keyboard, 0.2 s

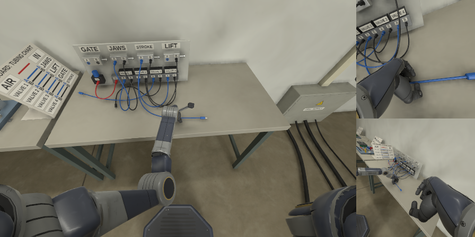R 472 242 272, -45 90 1, -51 -26 82, 10, tips 17 29 106, 18 64 108, 6 44 74, -10 40 66, -21 39 59. L 6 666 523, 29 95 9, 29 0 -96, 11, tips 18 -28 106, 17 -65 108, 6 -44 74, -10 -40 66, -21 -39 59. Base. Head 0 52. Camera 1512, 0 79 61, 100 0 0

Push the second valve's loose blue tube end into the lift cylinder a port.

R> x1 L> a1 r7 s1 x1 thumb 0 -1 0
